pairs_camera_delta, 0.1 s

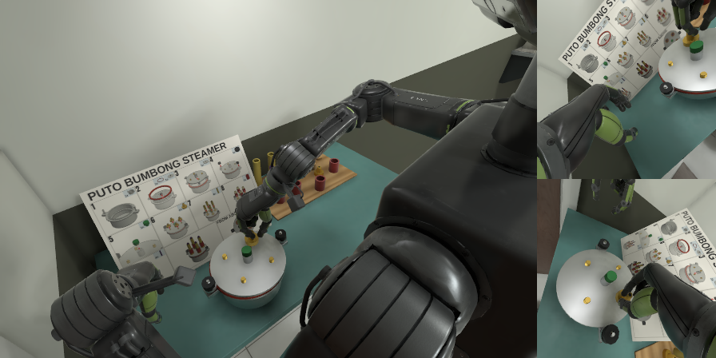R -33 137 675, 6 79 61, -99 11 -5, 0, tips 15 36 124, 17 55 124, 6 43 73, -10 39 64, -21 40 57. L -217 240 521, 5 78 62, 35 57 -75, 41, tips 15 -19 124, 23 -75 125, 6 -75 125, -10 -40 66, -22 -39 60. Base. Camera 1470, -6 -78 -62

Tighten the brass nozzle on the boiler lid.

R: position x=-4 y=-8 z=-1 rotation rx=+0.2 ry=-4.2 rz=-2.8 grip=+11 thumb thumb_x=+0 thumb_y=-4 thumb_z=+1 index index_x=-2 index_y=+13 index_z=+2 middle middle_x=+0 middle_y=+0 middle_z=+2 ring ring_x=+0 ring_y=+1 ring_z=+1 little little_x=+0 little_y=+0 little_z=+2 | L: position x=+0 y=+0 z=+0 rotation rx=-0.1 ry=+0.0 rz=+0.0 grip=+1 thumb thumb_x=+0 thumb_y=+0 thumb_z=+0 index index_x=+0 index_y=+1 index_z=+0 middle middle_x=+0 middle_y=+0 middle_z=+0 ring ring_x=+0 ring_y=+0 ring_z=+0 little little_x=+0 little_y=+0 little_z=+0 | base forward=+0 left=+0 turn_left=+0.0
